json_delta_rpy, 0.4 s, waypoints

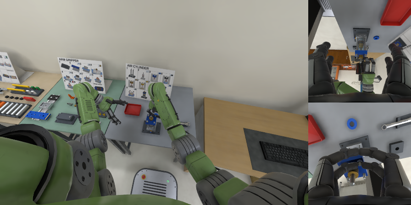R 499 54 150, 0 0 -100, -25 -97 0, 0, tips 18 -7 130, 18 5 130, -18 12 131, -18 -12 131. L 449 281 202, 0 -65 -76, 100 0 0, 126, tips 18 74 147, 18 -74 147, -18 -74 147, -18 74 147. Base. Camera 105 12 840, 58 8 -81, 14 -99 0

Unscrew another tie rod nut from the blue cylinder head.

{"right": {"position": {"x": 0.5, "y": 0.7, "z": -0.8}, "rotation": {"roll": 0.1, "pitch": -0.1, "yaw": -0.4}, "grip": 0.06, "thumb": {"thumb_x": 0.0, "thumb_y": -7.9, "thumb_z": 0.2}, "index": {"index_x": 0.0, "index_y": 8.6, "index_z": 0.1}, "middle": {"middle_x": 0.0, "middle_y": 2.1, "middle_z": -1.5}, "ring": {"ring_x": 0.0, "ring_y": -2.5, "ring_z": -1.5}}, "left": {"position": {"x": 0.4, "y": 0.2, "z": -0.2}}, "base": {"forward": 0.0, "left": 0.1, "turn_left": 0.0}}
